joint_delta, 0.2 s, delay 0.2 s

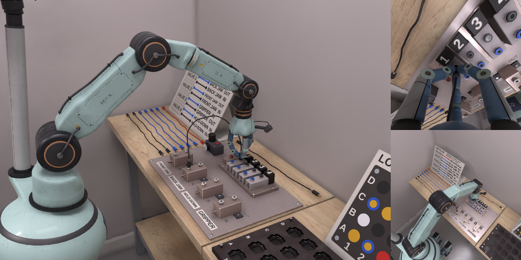R joints 14 36 78 2 57 163, 556 -136 71, 0 0 -100, -100 -4 0, 6, tips 0 -10 146, 9 6 145, -10 7 146. Torso joints 255. Camera -279 -1015 755, 53 73 -44, 81 -59 -2

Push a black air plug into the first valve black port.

R500495501499504501516t500523485i472484476m530482476
